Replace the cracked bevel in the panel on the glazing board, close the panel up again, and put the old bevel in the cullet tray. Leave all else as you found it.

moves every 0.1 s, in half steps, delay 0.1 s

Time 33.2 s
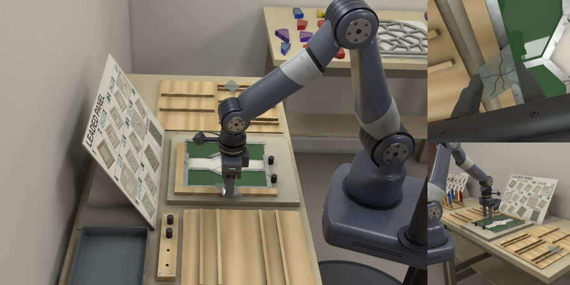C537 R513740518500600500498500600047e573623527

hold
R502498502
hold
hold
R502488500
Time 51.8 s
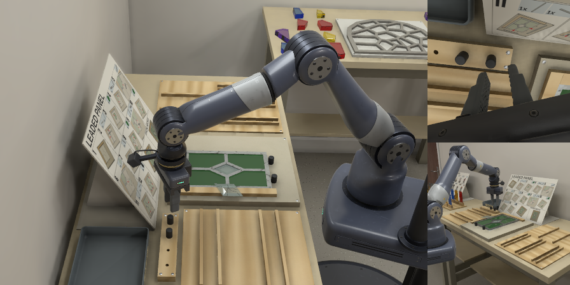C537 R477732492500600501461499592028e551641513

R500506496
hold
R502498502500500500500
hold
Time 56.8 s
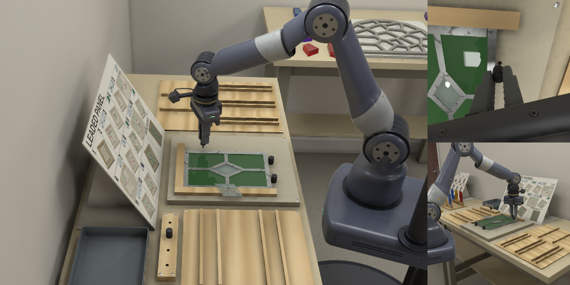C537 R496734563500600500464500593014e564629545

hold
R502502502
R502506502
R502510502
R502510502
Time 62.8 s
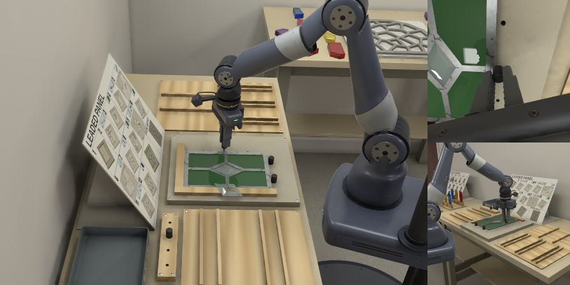C537 R510735564500600500464500593014e573624544

R458492501
R452492500
R450492500
R460494499
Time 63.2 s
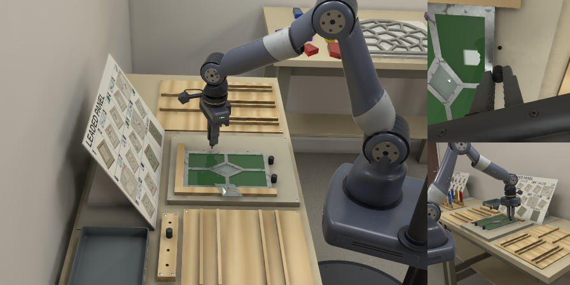C537 R501734564500600500464500593014e568627545

R474498498
hold
R498498500
hold
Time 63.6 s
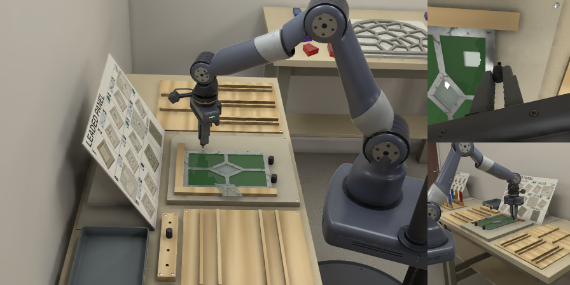C537 R496734564500600500464500593014e564629545

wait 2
R502504500
R502508502
R502510502
R502510502
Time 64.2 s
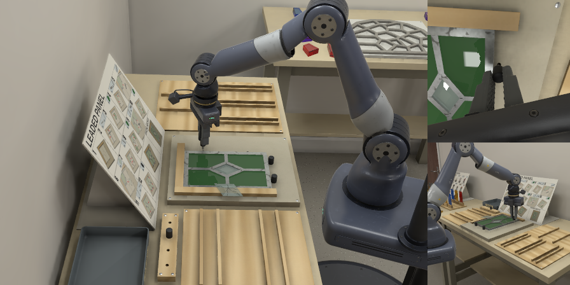C537 R496735564500600500464500593014e564630545

R504510502
R504510502
R502510500
R502510500
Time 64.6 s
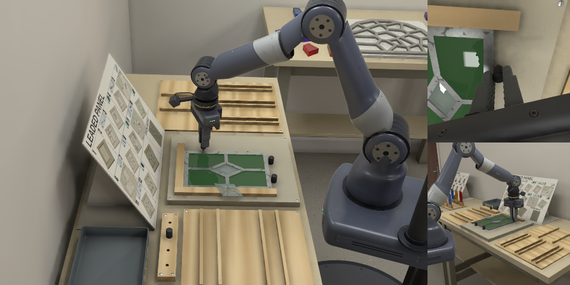C537 R496738564500600500464500593014e563630546

R502510502
R502510502
R502510500
R502510500
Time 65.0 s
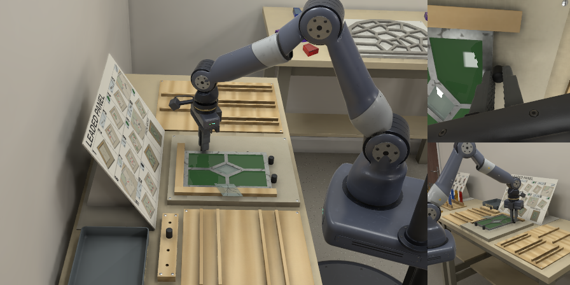C537 R496740564500600500464500593014e562631546

R502508500
R502498500
R502500500
hold
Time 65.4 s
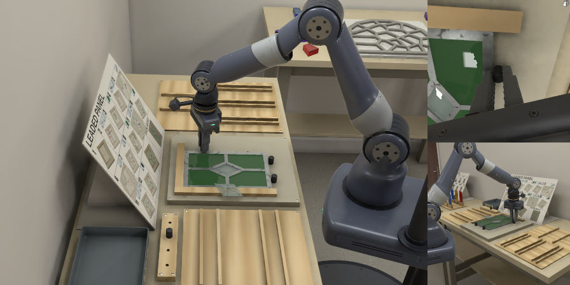C537 R496740564500600500464500593014e562631546

hold
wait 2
R502500500500500500514
hold
hold
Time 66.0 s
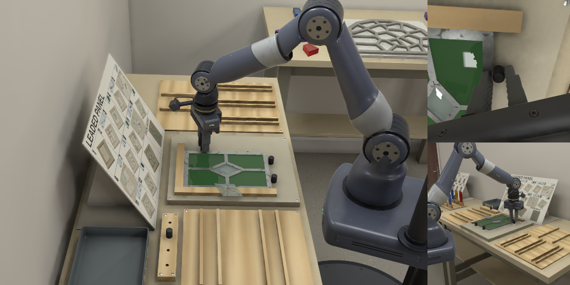C537 R496741564500600500464500593028e561631546

R502498502
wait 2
R502496500
R502488500
R500476498
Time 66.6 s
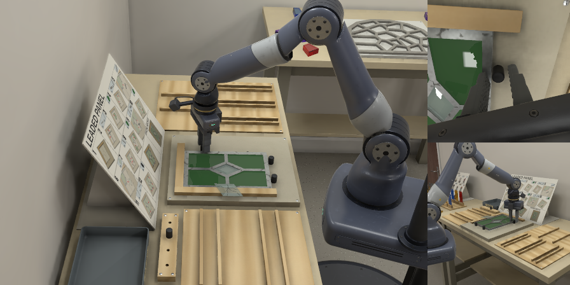C537 R496740564500600500464500593028e562631546

R497460484
R491450463
R487466433
R487490411
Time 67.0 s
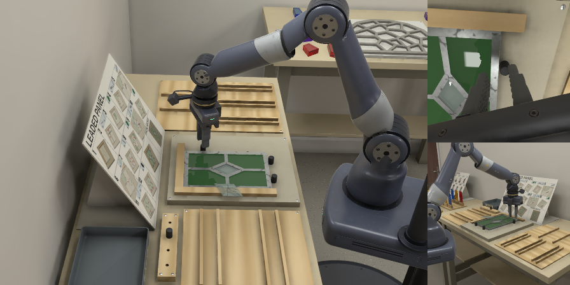C537 R495733560500600500464500593028e565629543

R484498399
R480496399
R479494393
R477494391
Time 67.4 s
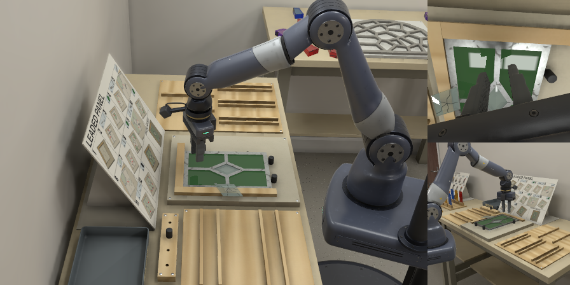C537 R491731539500600501464499593028e563629535

R475498392
R472504398
R472502400
R476500400
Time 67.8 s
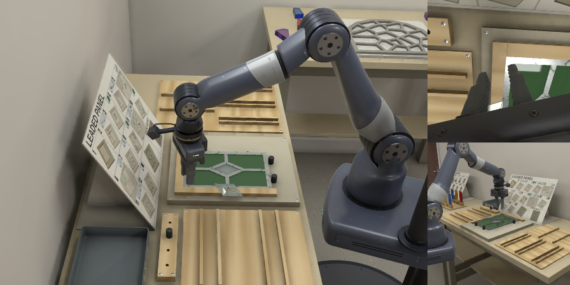C537 R485731515500600501464499593028e559632525

R476498400
R474496400
R477498410
R482502423
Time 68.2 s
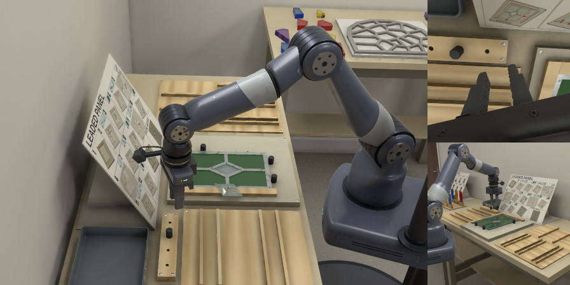C537 R479731493500600501464499593028e554638514

R488508447
R493510468
R499506488
hold
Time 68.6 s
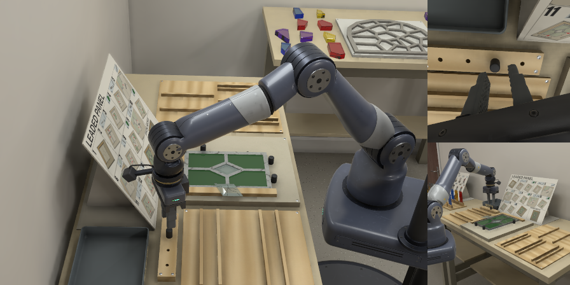C537 R476733480500600501464499593028e550644508

hold
hold
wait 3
R502498504
hold
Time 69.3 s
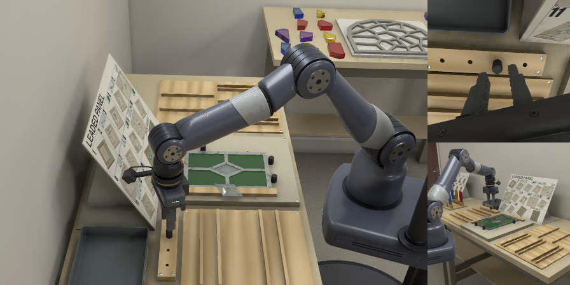C537 R476733480500600500464500593028e550644508

hold
hold
R502510498
R502522496
R504530496
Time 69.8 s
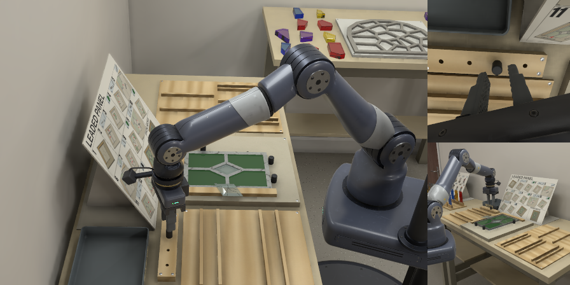C537 R476735479500600500464500593028e550644508

R504528498
R502520502
R502510502
hold
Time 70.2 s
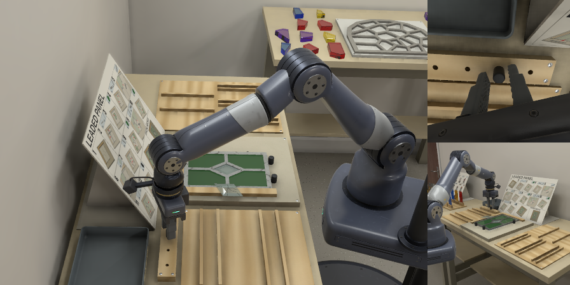C537 R476740479500600500464500593028e548646507

hold
R502498502500500500472
hold
hold
hold
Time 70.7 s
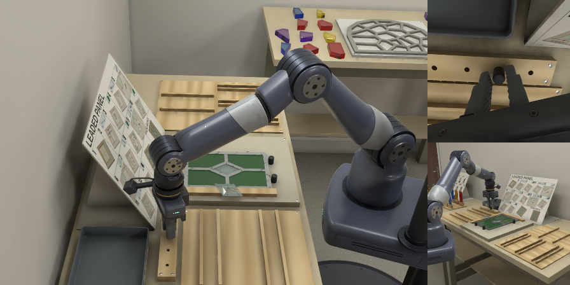C537 R476740479500600500464500593017e548646507

hold
hold
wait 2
R502486502
R502472502
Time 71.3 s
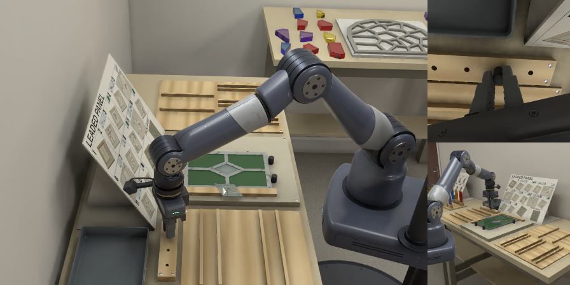C537 R476740479500600501464500593014e548646507

R502458502
R507452507
R521458532
R537468559
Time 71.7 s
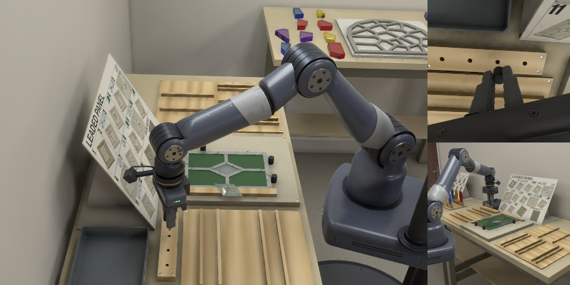C537 R478731482500600500464499593014e552641509

R550480578
R557492588
R560498592
R559498590
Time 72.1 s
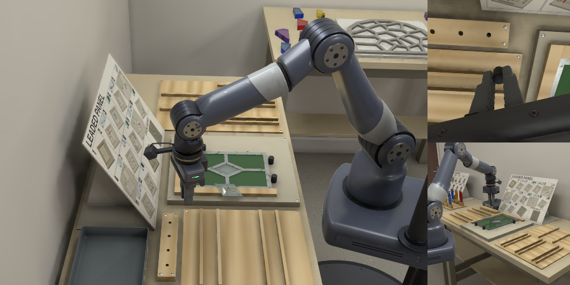C537 R488729498500600500464500593014e560633516

R559500590
R557502590
R555502590
R553502590
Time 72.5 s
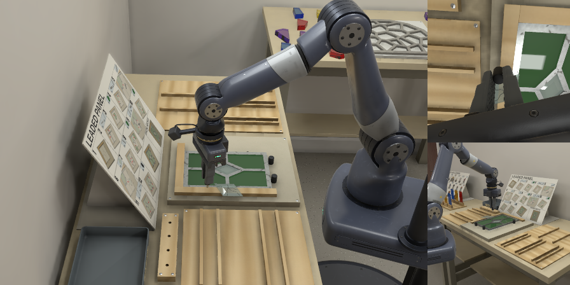C537 R502729520500600500464500593014e572624527

R556500592
R560498595
R560496594
R557496590
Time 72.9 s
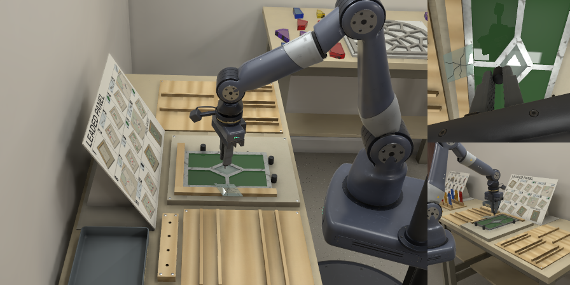C537 R512729537500600500464500593014e579620533

R558496592
R558496592
R551502580
R539510563
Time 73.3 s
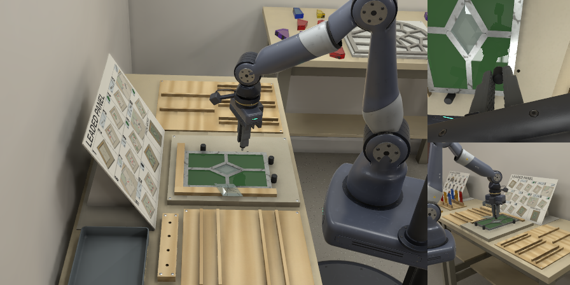C537 R525729557500600500464500593014e588618538

R521520536
R507524517
R500516506
hold
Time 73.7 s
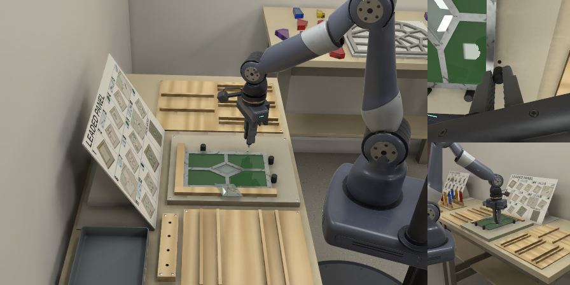C537 R528733564500600500464500593014e587618542

R502500500
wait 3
R500500500
hold
R500500500
hold
hold
R500502500
R500508500
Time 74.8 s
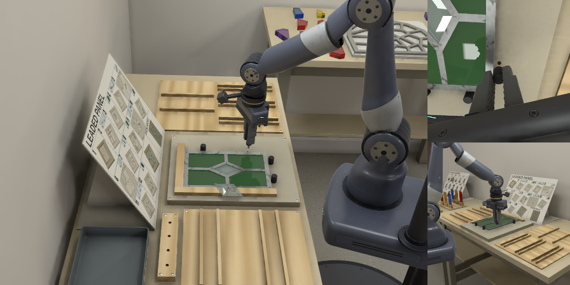C537 R528733564500600500464500593014e587618542

R500510502
R500512502
R500510502
R500510500
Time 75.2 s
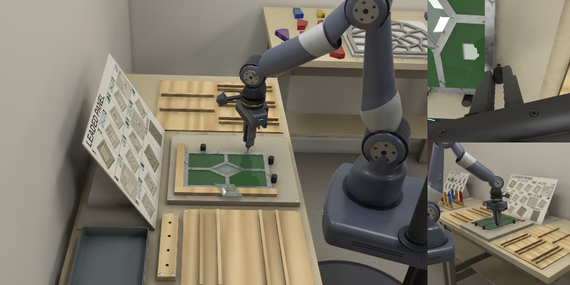C537 R528736564500600500464500593014e585619542

R500510500
R500510500
R500510500
R500512500
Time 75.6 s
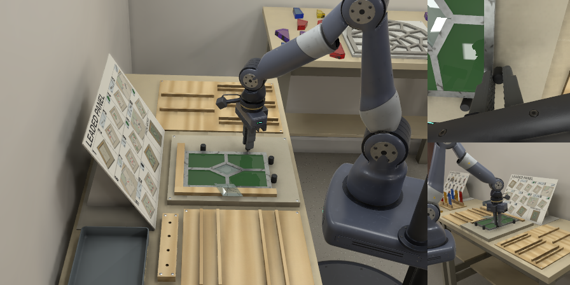C537 R528738564500600500464500593014e584619543

R500510500
R500508500
R500508500
R500506500
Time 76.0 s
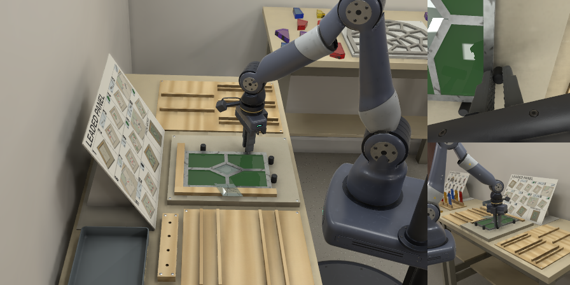C537 R528740564500600500464500593014e582620543

R500498500
hold
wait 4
R498496498500500500515
R498496498500500500514
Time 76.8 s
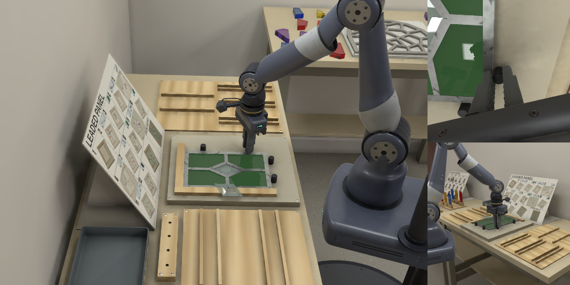C537 R528740564500600500464500593014e582620544

hold
hold
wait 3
R502488502
R500476502500502500500
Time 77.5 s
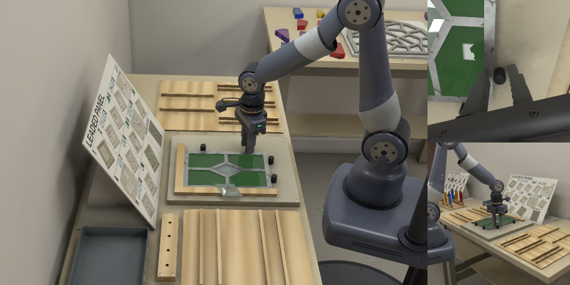C537 R528740564500600500464500593028e583620543

R496466502500516502500
R492462503500530500532
R486466505498536500500
R477476508500536500500
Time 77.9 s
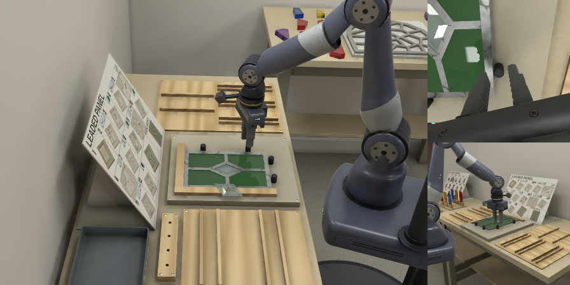C537 R527733564500600500475500597030e586619542

R469486511500536500500
R463494511500536500500
R467498511500530500500
R473500508500522500500
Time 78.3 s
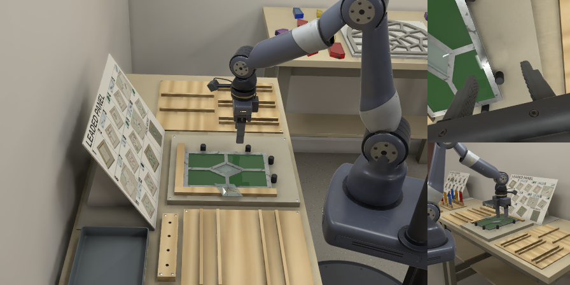C537 R519730566500600500506500600060e582620543

R484500505500512500500
hold
hold
R502498500500500502500
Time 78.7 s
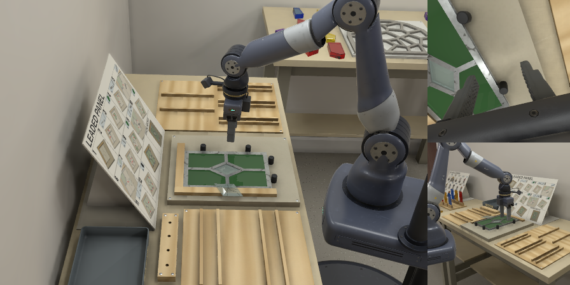C537 R516730567500600500514500599060e580621544

hold
R502500502
B500501501
B498509506
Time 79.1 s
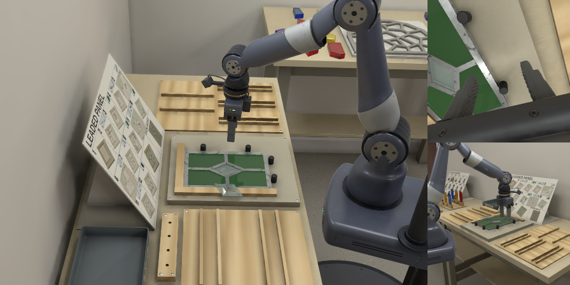C537 R516730567500600500514500599060e580621544

B494523516
B489537527
B486546535
B485549537
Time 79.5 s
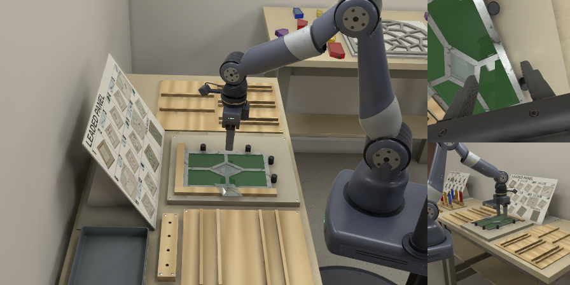C537 R513730549500600500508500600060e579621525

B486546535
B489537528
B494523517
B498509506
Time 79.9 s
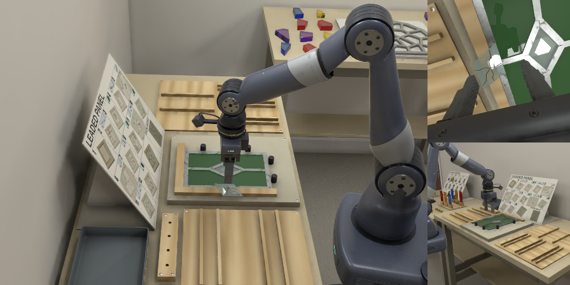C537 R512730520500600501499499600060e578621507

R500500506
hold
hold
R502508504
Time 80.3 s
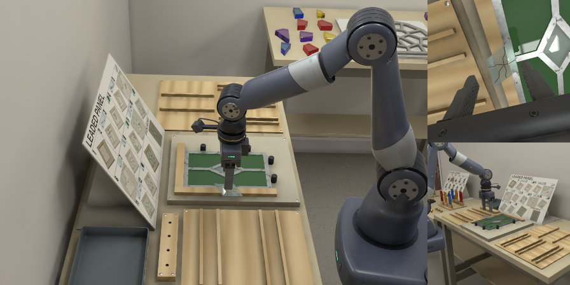C537 R512730517500600500498500600060e578621504

R505518508
R505532508
R505540508
R502534506
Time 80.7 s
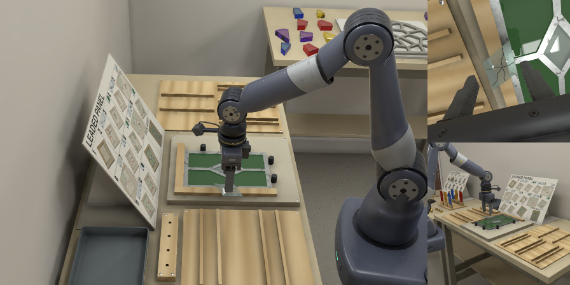C537 R512735518500600500498500600060e575623505

R502524502
R504516500
R504512500
R502506500
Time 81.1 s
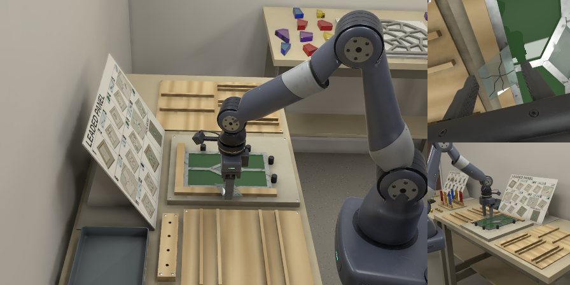C537 R513740519500600500498500600060e573624506

hold
hold
R500500500500500500484
hold
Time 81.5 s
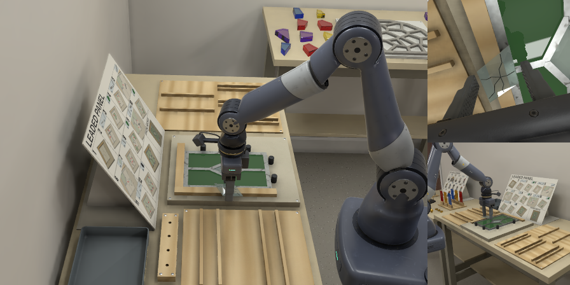C537 R513741519500600500498500600060e572624506

hold
R502498502
hold
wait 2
R500486500
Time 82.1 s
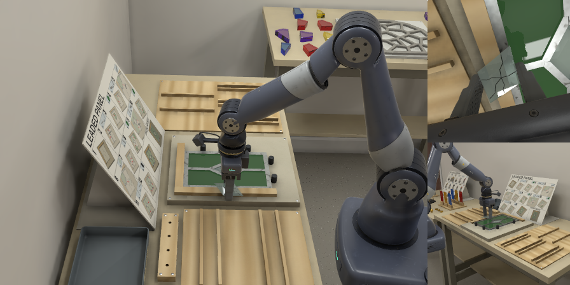C537 R513741519500600500498500600047e572624506

R498472494
R488460477500498500500
R474454456500496500500
R460468433500496500500
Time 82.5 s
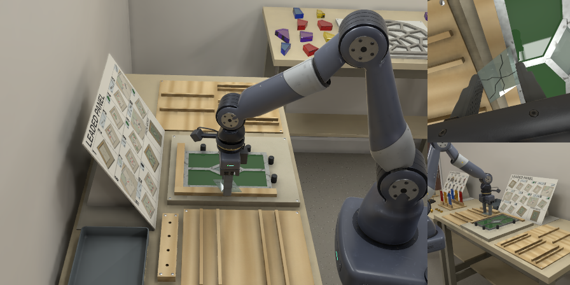C537 R511735515500600500497500600047e575623504

R449490418500496500500
R442502408498496500500
R440500406498496500500
R440498406498496500500
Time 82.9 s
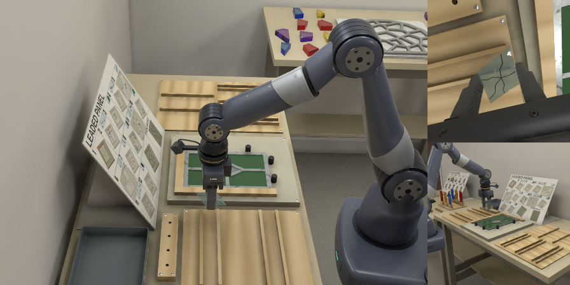C537 R499732497500600500494500600047e570625498

R441498410500496500500
R437498417500496502500
R430498423498496502500
R424498430
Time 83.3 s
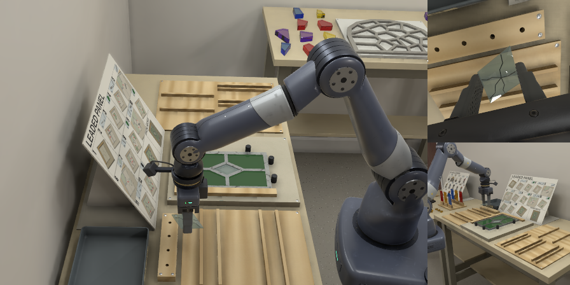C537 R483732475500600501490499600047e557634488

R416498435498498500500
R408496449
R401496464
R405496472500500502500
